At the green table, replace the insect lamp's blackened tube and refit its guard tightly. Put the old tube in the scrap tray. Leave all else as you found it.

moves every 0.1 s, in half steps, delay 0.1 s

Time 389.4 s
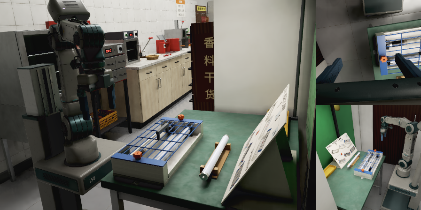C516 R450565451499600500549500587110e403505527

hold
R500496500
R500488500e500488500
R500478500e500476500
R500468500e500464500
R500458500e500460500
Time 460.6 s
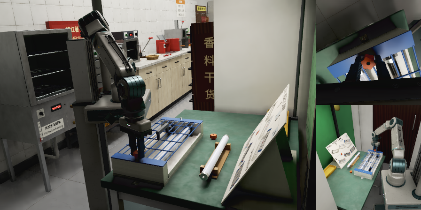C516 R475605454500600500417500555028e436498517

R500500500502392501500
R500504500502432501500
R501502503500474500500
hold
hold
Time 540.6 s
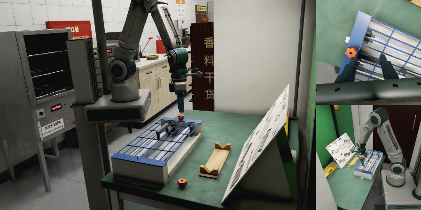C516 R517592527500600501517501401047e486465575

R490498391497424501500e498522428
R491498389500424500500
R489500389500424500500
R490500391498424499500
R492500394498424499500
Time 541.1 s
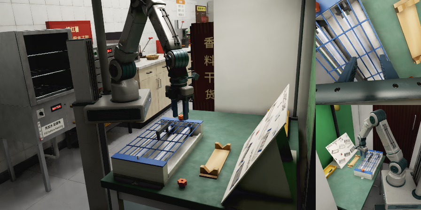C516 R515592499500600501576500435047e485472556

R492498392497424501500
R493500390499422502500
R493500390500422500500
R490500391500424500500
R490500391498424499500
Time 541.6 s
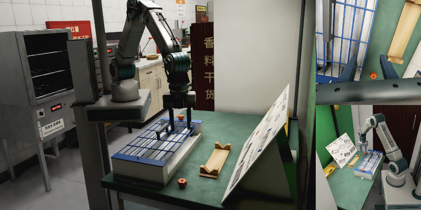C516 R513592470500600501600500500047e482483536

R494502393498424499500
R494510395498424499500
R492534403499424502500
R494558416499424502500
R498584444500424500500
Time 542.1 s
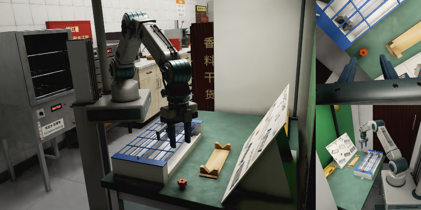C516 R511599444499600501577500564047e478504518

R498594467498428499500
R501572487498448499500
R501540496498470499500
R502514501498488499500
hold
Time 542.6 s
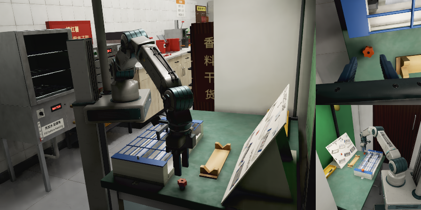C516 R510614439500600500546500589047e477516511

hold
hold
R500500500
R500518500500500500495
R498548499500502500500
R498562499500504500500e499538485
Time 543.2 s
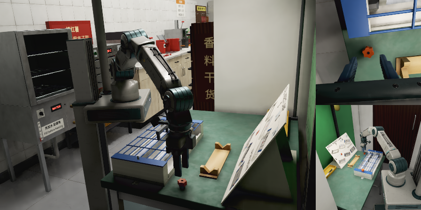C516 R510616440500600500546500589042e477518511

R500552500
R500530500500502500495
R500514500
hold
hold
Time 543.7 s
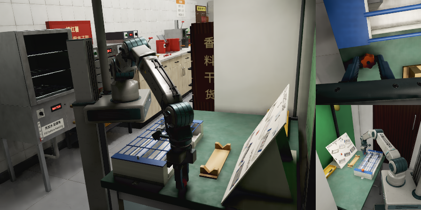C516 R510626439500600500548500588037e477523509

R499498502500498500484
hold
R500500500500500500500
hold
hold
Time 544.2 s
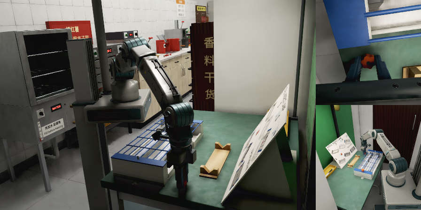C516 R510626439500600500547500588028e477523509

R500500500500500500490
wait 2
R499460502500468500500
R499422502500434500500
R497396501500410500500
R497398503500398500500
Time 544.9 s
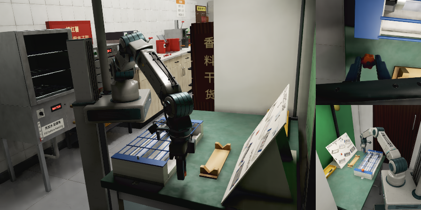C516 R510613440500600500509500600028e474516510

R482402508501392503500
R463412518501390503500
R438434528502390501500
R418460535502390501500e409442520
R406482539502390501500e401452522
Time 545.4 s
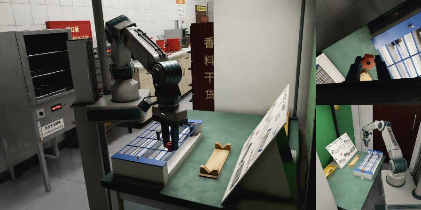C516 R498593445500600500421500562028e458500515

R402492542502390501500
R404500542502390501500
R410506538502396501500
R441514524502426501500
R477516510502460501500
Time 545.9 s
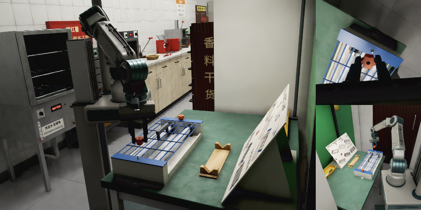C516 R476593454500600500403500477028e436492521

R499512502502484501500
hold
R500500500
hold
R500504500
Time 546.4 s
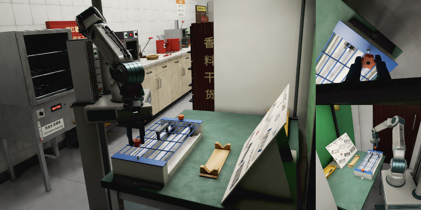C516 R476595455500600500405500470028e436494521

R500526500
R500548500
R500546500
R498528499
R498516499498500499500
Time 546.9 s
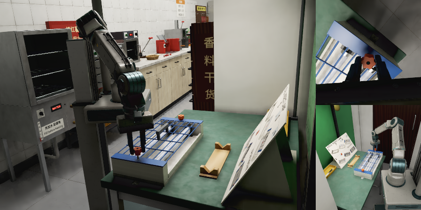C516 R475603454500600501405500470028e436497518

R500512500
hold
hold
R500502500
hold
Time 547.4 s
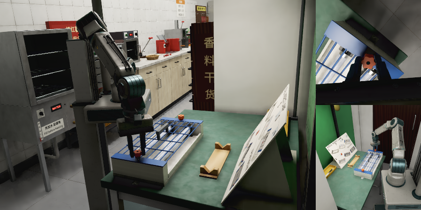C516 R475605455500600500405500470028e436498517

hold
R500502500
R500506500500508500500
R500506500500548500500
R500504500500592500500
R498504499498616499500
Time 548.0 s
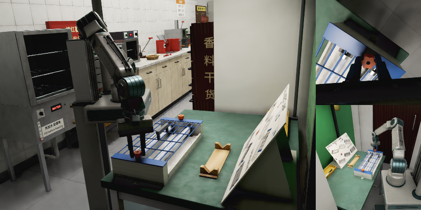C516 R475606455500600500400500492028e439497518

R498504499498622499500e534486507
R498504499498622499500
R498504499498622499500
R498504499498622499500
R497504501500622500500
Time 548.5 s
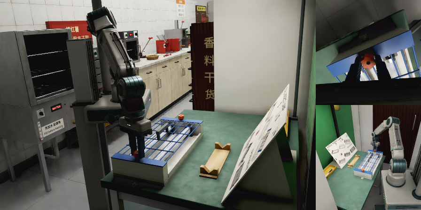C516 R476606455500600500447500585028e449493520

R497504501498624499500
R497504501498624499500
R497504501500622500500
R497504501500622500500
R497504501498622499500
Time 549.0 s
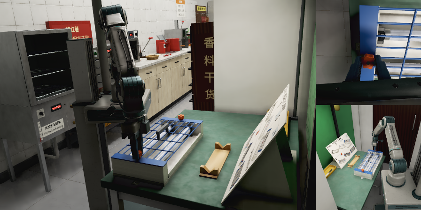C516 R475606454500600500551500586028e460491522

R497504503498622499500
R497504503500622500500
R499504504500622500500
R499504504501622498500e535504505
R499504504501622498500
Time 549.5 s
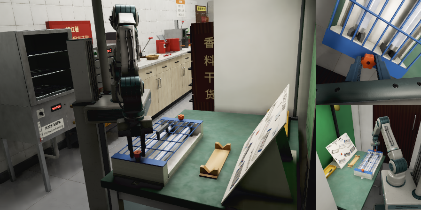C516 R475606454500600500600500493028e471492524

R499504504501622498500
R499504502501622498500
R499504502501622498500
R501504503501622498500
R501504503499622497500
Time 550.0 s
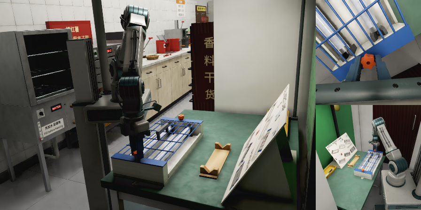C516 R475606455500600500539501408028e481494526

R501504503499622497500
R502504501501622498500
R502504501501622498500
R500504500501622498500
R500506500501622498500
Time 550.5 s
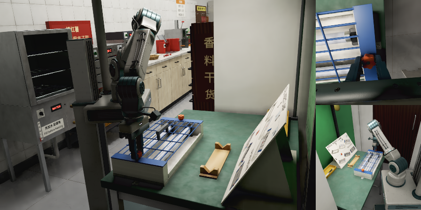C516 R475606455500600500436500423028e492499527

R500506500501622498500
R500506500501614498500
R500506500500574500500
hold
R500504500500506500500
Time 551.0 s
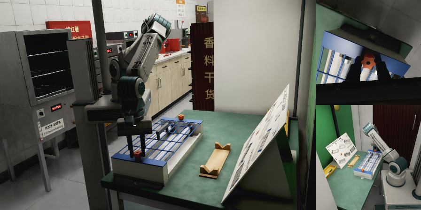C516 R475606455500600500400500498028e498503529

hold
hold
R500502500500482500517
R499500502500460500500
R499500502500426500500
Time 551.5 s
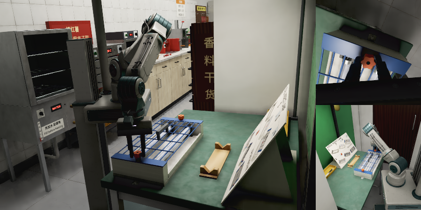C516 R475607455500600500400500492045e497503529

R499498502500396500500
R500498500500380500500
R501498498500378500500
R500500500500378500500e455476493
R500500500499378502500
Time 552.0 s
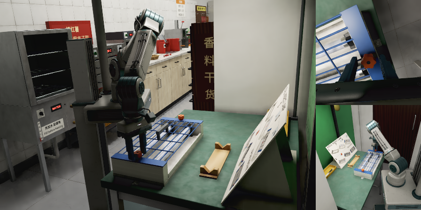C516 R475606455500600500441500419045e490498527

R500498500499378502500
R502498501500376500500
R500500500500376500500
R498500499500378500500
R500500500500378500500
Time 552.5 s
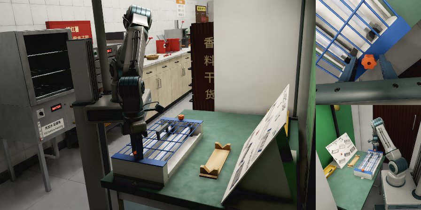C516 R475606455500600500557500418045e477493525

R500500500500378500500
R500500500500378500500
R500500500499378502500
R500500500499378502500
R499500502502378501500
